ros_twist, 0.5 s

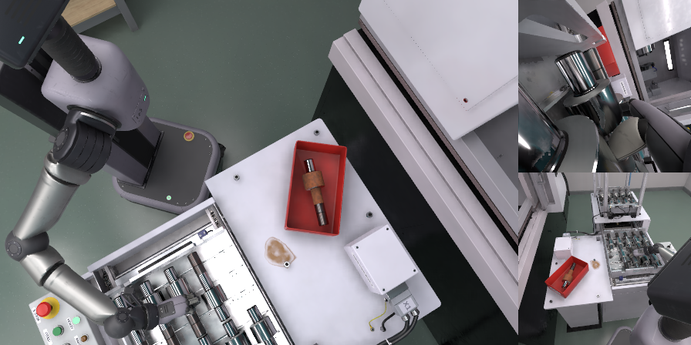R 367 -466 36, 38 -7 -92, 73 63 26, 17, tips 15 23 102, 22 53 104, 9 53 103, -8 37 48. Camera 518 -290 1120, -6 21 -98, 97 26 0

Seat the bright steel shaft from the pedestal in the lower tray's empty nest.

twist: {linear: {x: -0.004, y: -0.008, z: 0.033}, angular: {x: 0.00, y: 0.00, z: 0.00}}
gripper: {position: 0.046}
thumb: {thumb_x: -0.002, thumb_y: -0.006, thumb_z: 0.003}
index: {index_x: -0.005, index_y: 0.008, index_z: 0.002}
middle: {middle_x: -0.005, middle_y: 0.010, middle_z: 0.003}
ring: {ring_x: 0.000, ring_y: -0.006, ring_z: 0.012}
